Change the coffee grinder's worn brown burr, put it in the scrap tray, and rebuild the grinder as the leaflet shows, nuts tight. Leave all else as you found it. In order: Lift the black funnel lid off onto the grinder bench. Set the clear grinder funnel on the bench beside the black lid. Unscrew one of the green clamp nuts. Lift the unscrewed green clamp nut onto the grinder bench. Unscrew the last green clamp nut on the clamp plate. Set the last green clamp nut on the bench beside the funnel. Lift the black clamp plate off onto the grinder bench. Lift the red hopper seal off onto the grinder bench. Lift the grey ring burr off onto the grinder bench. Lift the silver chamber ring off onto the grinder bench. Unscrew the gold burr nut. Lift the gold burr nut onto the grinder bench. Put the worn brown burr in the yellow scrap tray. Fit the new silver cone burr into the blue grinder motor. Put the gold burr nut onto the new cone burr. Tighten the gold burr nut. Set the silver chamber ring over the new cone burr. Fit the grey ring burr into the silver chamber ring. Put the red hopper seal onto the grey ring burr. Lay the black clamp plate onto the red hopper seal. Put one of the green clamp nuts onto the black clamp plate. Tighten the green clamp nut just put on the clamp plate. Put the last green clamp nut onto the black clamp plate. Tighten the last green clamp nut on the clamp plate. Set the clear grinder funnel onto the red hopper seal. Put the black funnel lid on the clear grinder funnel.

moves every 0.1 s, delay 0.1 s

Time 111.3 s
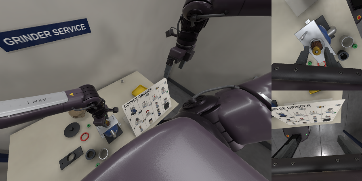C550 R548574341500600500579500562110e594498281 L453644303500600500499500400039e408538258

hold
hold
hold
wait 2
L499500498500476500500
L499500498500452500500
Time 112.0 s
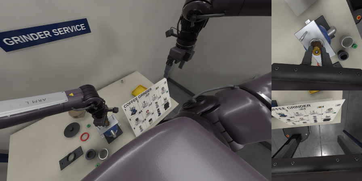C550 R548574341500600500579500562110e594498281 L453645303500600500503500400021e408538257

L499500498500443500500
L499500498500443500500
L499500498500443500500e496510498
L499500497500443500500e500503500
L499500497500443500500e500500500
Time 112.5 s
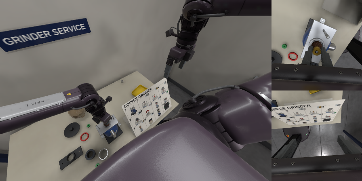C550 R548574341500600500579500562110e594498281 L453644303500600500589500454021e405545256

L500500497500444500500e501501501
L500500497500444500500e501501501
L500500497500444500500e500502500
L500500497500443500500e502500501
Re497497502 L500500497500443500500e501502501
